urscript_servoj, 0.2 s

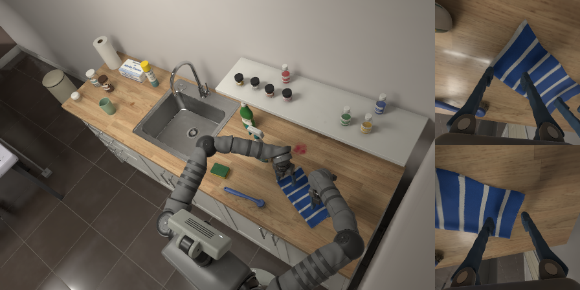R joints 111 25 -123 89 138 -90 74, 548 -162 957, -9 -10 -99, 12 -99 9, 66. L joints 107 17 -117 83 -94 83 47, 578 59 962, 1 -2 -100, 19 -98 2, 66. Camera 1 -478 2527, 28 51 -81, 65 -73 -23
servoj([1.9301, 0.4402, -2.1469, 1.5580, 2.4102, -1.5720, 1.2961]) # right
rq_move(119) # right
servoj([1.8743, 0.2945, -2.0471, 1.4561, -1.6380, 1.4449, 0.8139]) # left
rq_move(119) # left

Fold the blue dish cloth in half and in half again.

servoj([1.9695, 0.4459, -2.1740, 1.6518, 2.3814, -1.4747, 1.4957]) # right
servoj([1.8769, 0.2944, -2.0518, 1.4716, -1.6341, 1.4494, 0.6274]) # left
